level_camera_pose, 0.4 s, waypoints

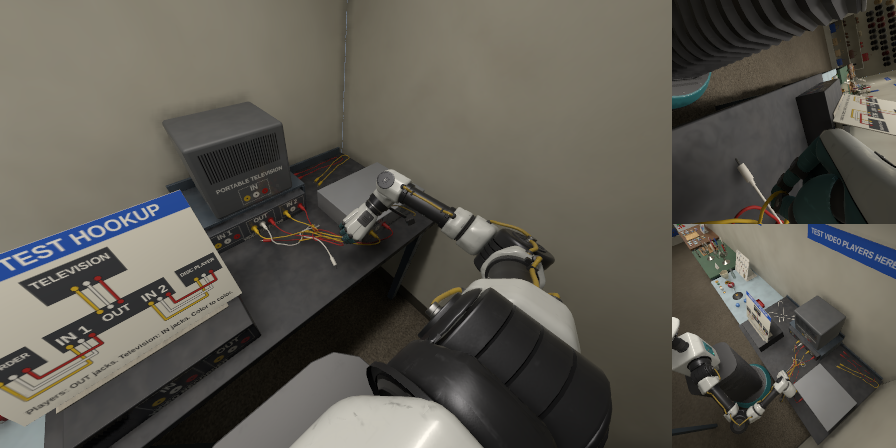R 41 563 464, -43 86 26, -51 0 -86, 0, tips 14 42 124, 17 51 125, 7 45 63, -10 43 56, -22 42 51. Base. Head -38 45. Camera 668, 1 73 69, 100 -1 0
R510641366457586526449500414000t500500500i500500500m500500500r500500500l500500500 B500500500 E500500

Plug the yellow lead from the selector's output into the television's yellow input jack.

R512640364457586526447499415000t503517494i502483492
